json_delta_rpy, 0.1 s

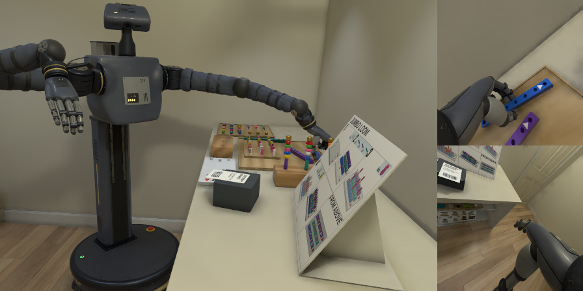R 415 -400 207, 0 0 -100, 98 -18 0, 96, tips 15 -30 113, 21 123 113, 4 124 114, -13 124 110, -29 118 91. L 727 474 27, 0 0 -100, -78 -62 0, 20, tips 15 -29 124, 24 -64 125, 6 -64 125, -10 -40 66, -22 -39 60. Base. Camera 1311 -761 410, -66 70 -26, 72 69 4

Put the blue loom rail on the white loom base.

{"left": {"grip": 0.00, "thumb": {"thumb_x": 0.0, "thumb_y": -1.2, "thumb_z": 0.0}, "index": {"index_x": 0.0, "index_y": 1.1, "index_z": 0.0}, "middle": {"middle_x": 0.0, "middle_y": 1.2, "middle_z": 0.0}}}
